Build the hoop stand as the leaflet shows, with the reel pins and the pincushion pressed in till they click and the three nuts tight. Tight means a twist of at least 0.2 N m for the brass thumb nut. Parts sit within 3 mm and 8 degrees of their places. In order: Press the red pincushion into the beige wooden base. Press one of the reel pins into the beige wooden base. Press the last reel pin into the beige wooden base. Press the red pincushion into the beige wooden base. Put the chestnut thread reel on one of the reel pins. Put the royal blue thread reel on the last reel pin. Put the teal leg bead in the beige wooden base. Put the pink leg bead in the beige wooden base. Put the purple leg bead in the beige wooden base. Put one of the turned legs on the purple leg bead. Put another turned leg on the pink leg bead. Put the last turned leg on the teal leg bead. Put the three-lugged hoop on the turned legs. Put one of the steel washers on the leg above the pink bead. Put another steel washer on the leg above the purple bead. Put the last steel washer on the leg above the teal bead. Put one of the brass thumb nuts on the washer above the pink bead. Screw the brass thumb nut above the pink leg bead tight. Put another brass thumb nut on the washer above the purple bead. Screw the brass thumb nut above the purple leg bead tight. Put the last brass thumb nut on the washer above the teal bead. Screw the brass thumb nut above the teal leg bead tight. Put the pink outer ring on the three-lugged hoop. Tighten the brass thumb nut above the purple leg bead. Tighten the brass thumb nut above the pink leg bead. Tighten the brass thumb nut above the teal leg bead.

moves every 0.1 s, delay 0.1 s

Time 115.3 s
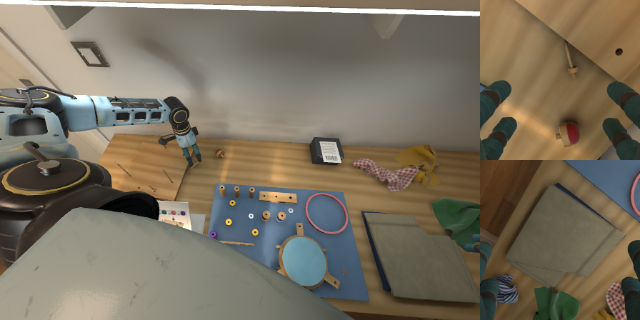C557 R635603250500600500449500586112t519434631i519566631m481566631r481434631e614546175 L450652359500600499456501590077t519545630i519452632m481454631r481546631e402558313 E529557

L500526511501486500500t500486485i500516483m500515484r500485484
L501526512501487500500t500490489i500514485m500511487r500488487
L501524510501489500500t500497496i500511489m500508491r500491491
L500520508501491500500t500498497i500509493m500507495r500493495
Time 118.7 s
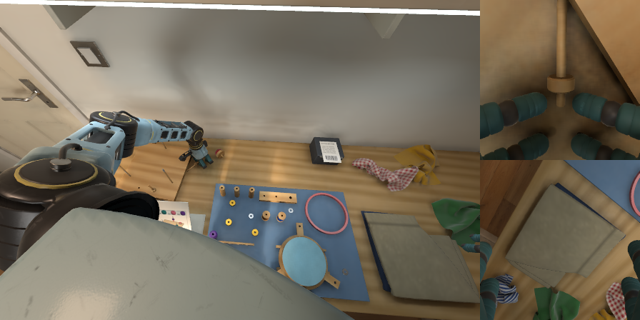C557 R635603250500600500449500586112t519434631i519566631m481566631r481434631e614546175 L453686369500600500434500575017t519516609i519483609m481484609r481517609e425579320 E529557

hold
Lt500501500
hold
Lt500495500i500505500m500505500r500495500
Lt500495500
Lt500495500i500505500m500505500r500495500
Lt500495500i500505500m500505500r500495500
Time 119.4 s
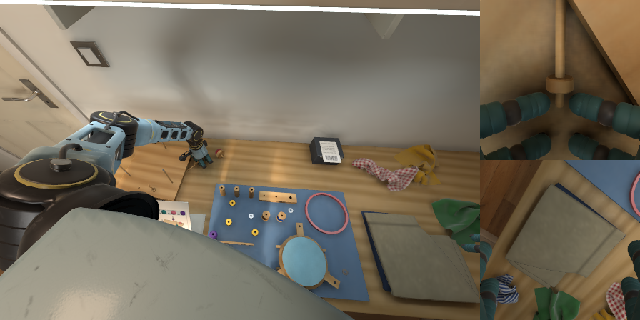C557 R635603250500600500449500586112t519434631i519566631m481566631r481434631e614546175 L453686369500600500434500575010t519513609i519486609m481487609r481513609e425579320 E529557

Lt500495500i500505500m500505500r500495500
Lt500495500i500505500m500505500r500495500
Lt500501500i500499500m500505500r500495500
Lt500499499i500501499m500500499r500500499
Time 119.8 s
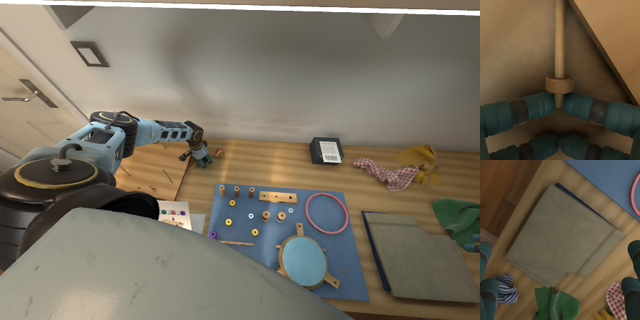C557 R635603250500600500449500586112t519434631i519566631m481566631r481434631e614546175 L453686369500600500434500575002t519508609i519490609m481492609r481508609e425579320 E529557

hold
L500500500r500501499
L501499500
L502499501500501500500
L503499500500502500500
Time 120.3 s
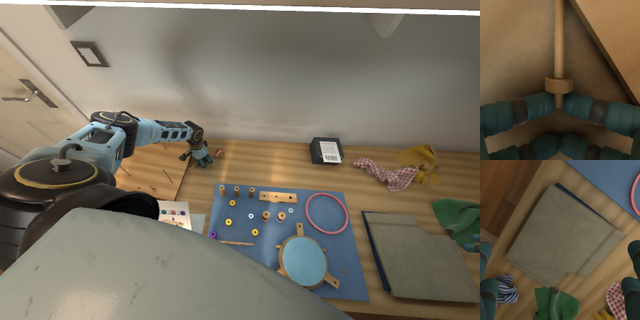C557 R635603250500600500449500586112t519434631i519566631m481566631r481434631e614546175 L453686369500600500434500575002t519508609i519490609m481492608r481508608e425579320 E529557

L503499498500504500500
L504499496500506500500
L504499493500508500500
L505499491500510500500
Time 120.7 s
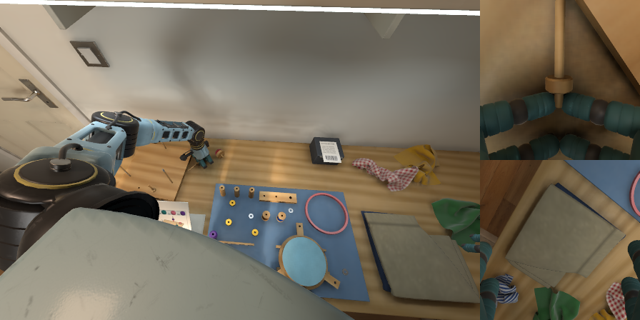C557 R635603250500600500449500586112t519434631i519566631m481566631r481434631e614546175 L455686368500600500438500578002t519508609i519490609m481492608r481508608e426579320 E529557

L505499489500512499500
L504499488500513499500
L504499487500513500500
L504500488500513500500
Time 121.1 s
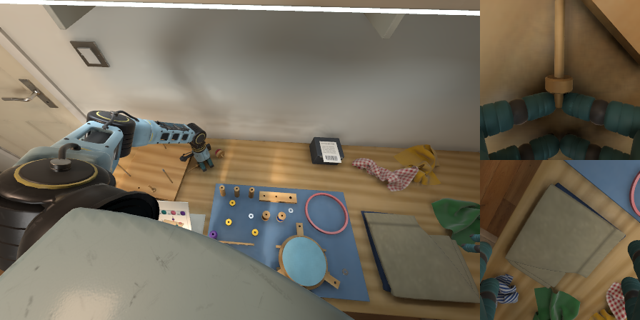C557 R635603250500600500449500586112t519434631i519566631m481566631r481434631e614546175 L457686365501600500450500587002t519508609i519490609m481492608r481508608e424578319 E529557

L504500488500513500500
L503501488500512500500e498496501
L502500487500512500500
L502499486500512500500
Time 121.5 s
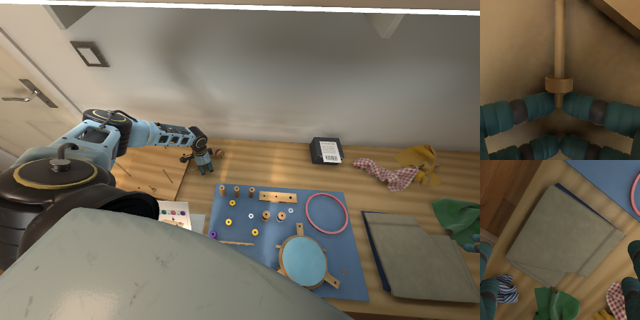C557 R635603250500600500449500586112t519434631i519566631m481566631r481434631e614546175 L458686361500600500465500594002t519508609i519490609m481492608r481508608e422577319 E529557

L502499486500513500500
L502500487500513500500
L501500488500512500500
L502499489499512500500
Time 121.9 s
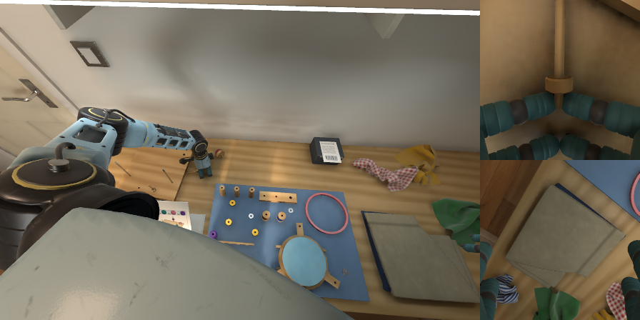C557 R635603250500600500449500586112t519434631i519566631m481566631r481434631e614546175 L459686356500600501480500598002t519508609i519490609m481492608r481508608e420576319 E529557

L502499490499510499500
L502499491500509499500
L502499493500506500500
L501499495500504500500
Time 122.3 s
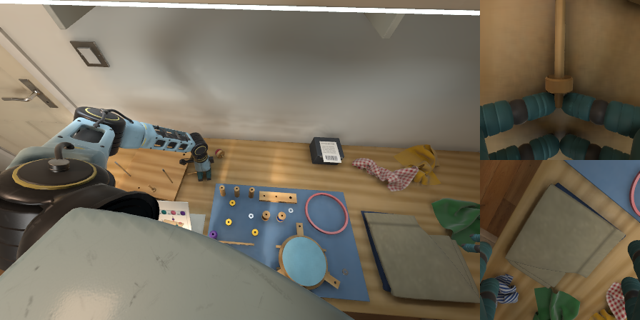C557 R635603250500600500449500586112t519434631i519566631m481566631r481434631e614546175 L460686353501600500493500600002t519508609i519490609m481492608r481508608e419575319 E529557

hold
hold
L500500499
hold
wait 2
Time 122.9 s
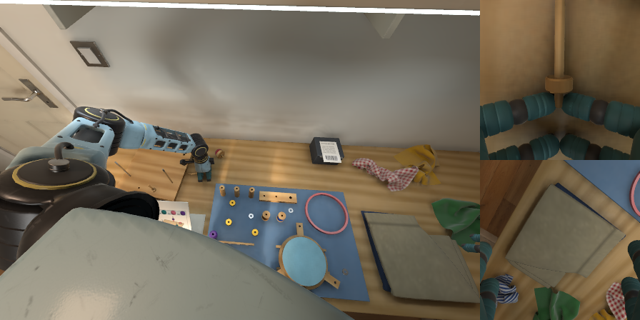C557 R635603250500600500449500586112t519434631i519566631m481566631r481434631e614546175 L461686352501600500495500600002t519508609i519490609m481492608r481508608e419575319 E529557

L499501500
hold
hold
L500500499
hold
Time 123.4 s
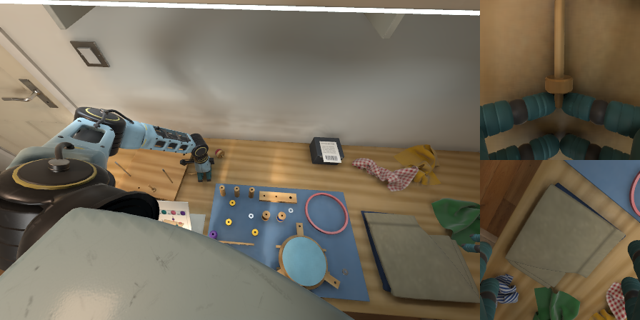C557 R635603250500600500449500586112t519434631i519566631m481566631r481434631e614546175 L461686352501600500495500600002t519508609i519490609m481492608r481508608e419575319 E529557

hold
Lt500499500
Lt500500501i500500501
Lt500502500i500498500m500498500r500502500
Lt500505500i500495500m500495500r500505500
Lt500510499i500489499m500489500r500511500
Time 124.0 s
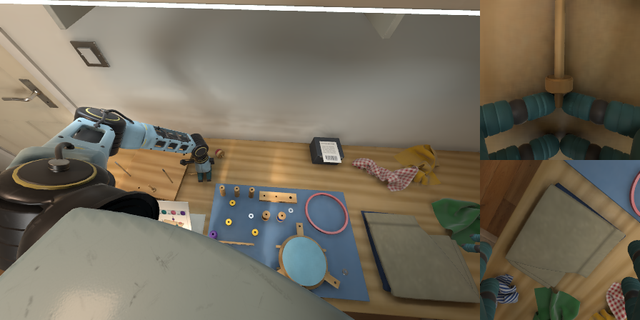C557 R635603250500600500449500586112t519434631i519566631m481566631r481434631e614546175 L461686352501600500495500600003t519509610i519489609m481492608r481508608e419575319 E529557

Lt500515499i500485499m500487500r500513500
Lt500514499i500486499m500490500
Lt500506500i500494500m500495500
Lt500499501i500500501m500498501r500502501
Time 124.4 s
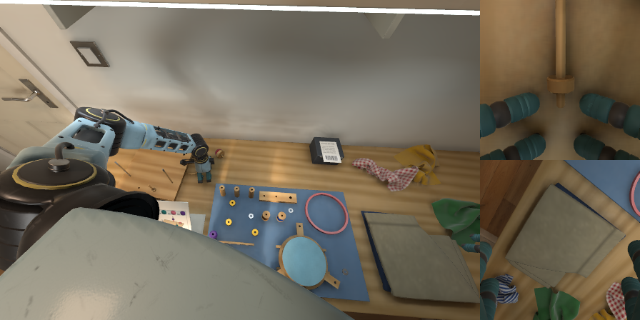C557 R635603250500600500449500586112t519434631i519566631m481566631r481434631e614546175 L461686352501600500495500600031t519523608i519476608m481480608r481520608e419575319 E529557

Li500502501
hold
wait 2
L496500499
L493500499r500501500
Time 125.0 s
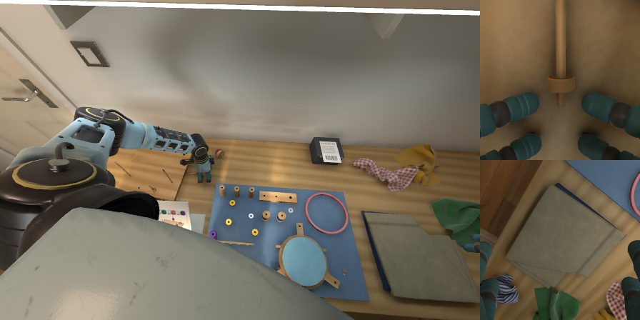C557 R635603250500600500449500586112t519434631i519566631m481566631r481434631e614546175 L461686352501600500495500600029t519523609i519478609m481478609r481522609e419575319 E529557

L488501498
L484501498
L481500498
L479500498
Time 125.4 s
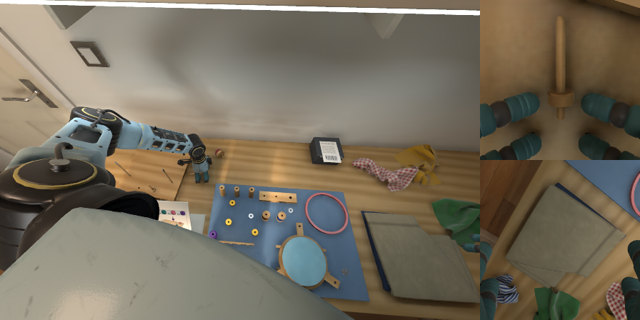C557 R635603250500600500449500586112t519434631i519566631m481566631r481434631e614546176 L457686352501600500495500600028t519522609i519478609m481478609r481523609e417574318 E529557

L479500498
L481499498
L485499498
L490499499
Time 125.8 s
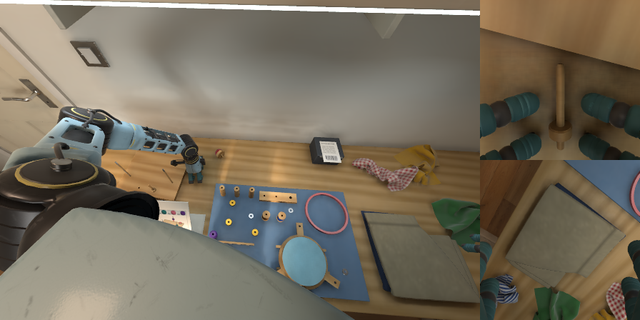C557 R635603250500600500449500586112t519434631i519566631m481566631r481434631e614546175 L450686351501600500495500600028t519522609i519478609m481478609r481523609e413573316 E529557

L495499499
hold
hold
L499501499
L499503499
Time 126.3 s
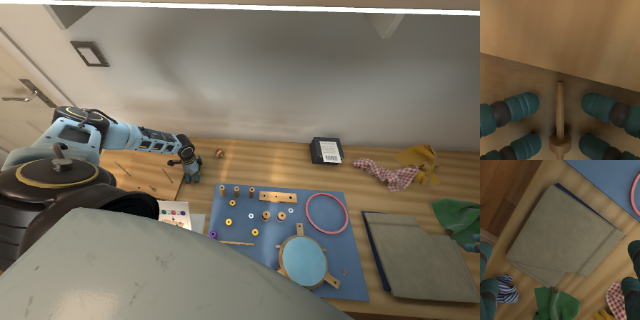C557 R635603250500600500449500586112t519434631i519566631m481566631r481434631e614546175 L448686351501600500495500600028t519522609i519478609m481478609r481523609e412572316 E529557

hold
hold
hold
Lr500499500
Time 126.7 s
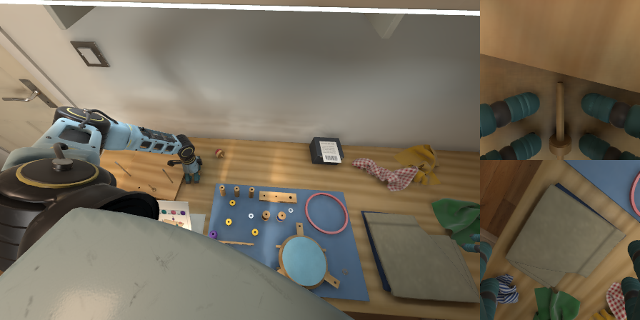C557 R635603250500600500449500586112t519434631i519566631m481566631r481434631e614546176 L448686351501600500495500600028t519522609i519478609m481478609r481523609e412572316 E529557

Li500499500m500499500
Lt500495500i500505500m500505500r500495500
hold
Lt500495500r500495500
Lt500495500i500505500m500505500r500495500
Lt500495500i500505500m500505500r500495500
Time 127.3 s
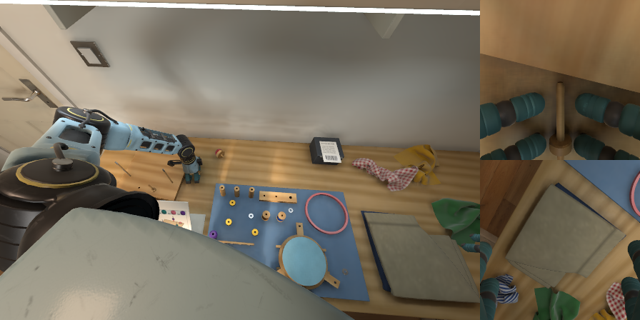C557 R635603250500600500449500586112t519434631i519566631m481566631r481434631e614546176 L448686351501600500495500600019t519518609i519482609m481482609r481518609e412572316 E529557

Lt500496501r500496501
Lt500496501i500504501m500499501r500501501
Lt500495500i500504500m500499500
L499501499t500495500i500505500
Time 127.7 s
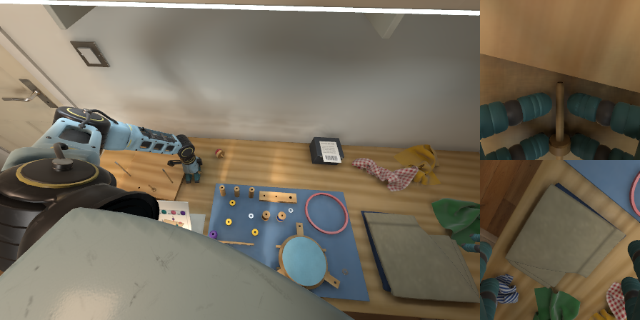C557 R635603250500600500449500586112t519434631i519566631m481566631r481434631e614546176 L448686351501600500495500600009t519512609i519487609m481485609r481515609e412572316 E529557

L499497499t500495500i500505500r500501500
L499493499t500497500i500505500
L499490499t500500499i500500499m500502499r500498499
L499489499t500500499i500500499m500503499r500497499
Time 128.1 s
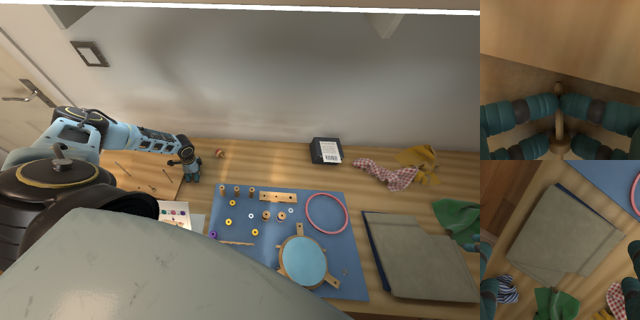C557 R635603250500600500449500586112t519434631i519566631m481566631r481434631e614546175 L448685351501600500495500600000t519506609i519492609m481484609r481516609e412572316 E529557

L499488500m500503500
L499489500t500497501i500504501m500504501r500496501
L499492500m500504501r500496501
Lm500504500r500496500
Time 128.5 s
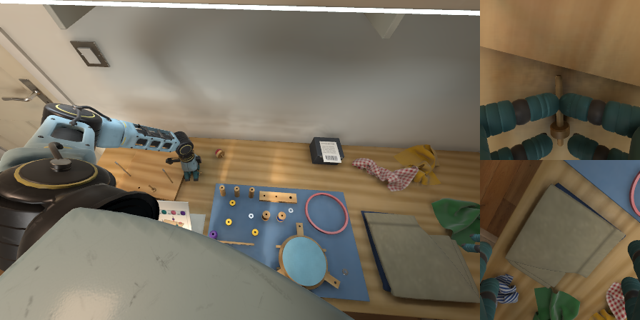C557 R635603250500600500449500586112t519434631i519566631m481566631r481434631e614546175 L448681351501600500495500600000t519506609i519492609m481487609r481513608e410569315 E529557

Li500503499m500505500r500495500
Lm500505500r500495500
Lm500505500r500495500
hold
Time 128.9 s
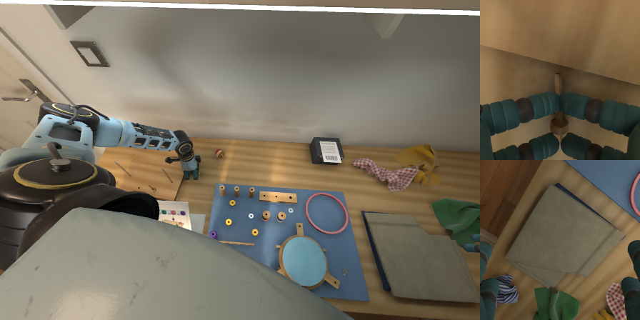C557 R635603250500600500449500586112t519434631i519566631m481566631r481434631e614546175 L448680351501600500495500600000t519506610i519493611m481492609r481508609e409569315 E529557

Lt500503499i500498499m500498500r500502500
Lt500509499i500490499m500490500r500510500
Lt500512499i500486499m500485500r500514500
Lt500513499i500487499m500487499r500512499
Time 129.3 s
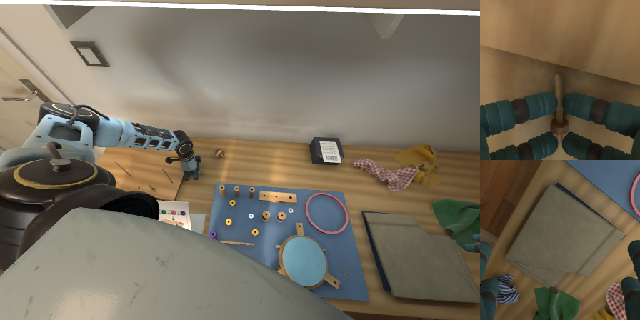C557 R635603250500600500449500586112t519434631i519566631m481566631r481434631e614546175 L448681351501600500495500600007t519511610i519488610m481488610r481512610e409569315 E529557

Lm500492499
hold
Li500499500r500502500
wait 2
L500503499
